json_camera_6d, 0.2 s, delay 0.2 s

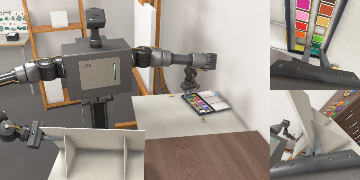R -332 209 1083, 96 17 23, -4 87 -49, 3. L 390 44 1834, 2 81 59, -94 22 -27, 29. Base. Camera 1798, 0 -86 -51
{"right": {"position": [-0.332, 0.209, 1.083], "rotation": [0.287, -0.458, -0.842, -0.038, 0.873, -0.487], "gripper": 0.003}, "left": {"position": [0.390, 0.044, 1.834], "rotation": [0.342, 0.544, -0.766, -0.939, 0.217, -0.265], "gripper": 0.029}, "base": [0.000, 0.000, 0.000]}

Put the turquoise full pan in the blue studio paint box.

{"right": {"position": [-0.332, 0.207, 1.084], "rotation": [0.274, -0.462, -0.843, -0.030, 0.872, -0.488], "gripper": 0.000}, "left": {"position": [0.389, 0.046, 1.835], "rotation": [0.335, 0.477, -0.812, -0.942, 0.172, -0.287], "gripper": 0.044}, "base": [0.000, 0.000, -0.001]}
